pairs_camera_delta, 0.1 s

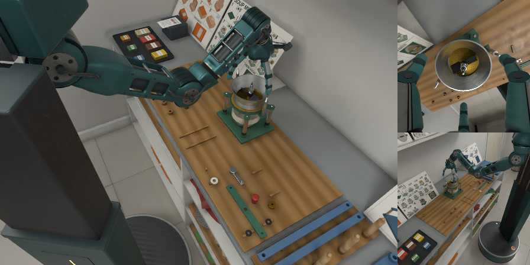R 192 -196 989, 0 65 76, -53 65 -55, 148, tips 0 -85 152, 72 42 153, -72 42 152. Base. Camera 864, 0 -65 -76

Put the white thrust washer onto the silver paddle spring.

position x=+0 y=+0 z=+0 rotation rx=+0.0 ry=+0.2 rz=+0.2 grip=-1 thumb thumb_x=+0 thumb_y=+3 thumb_z=+0 index index_x=+0 index_y=+0 index_z=-1 middle middle_x=+1 middle_y=-1 middle_z=+0 | base forward=+0 left=+0 turn_left=+0.0
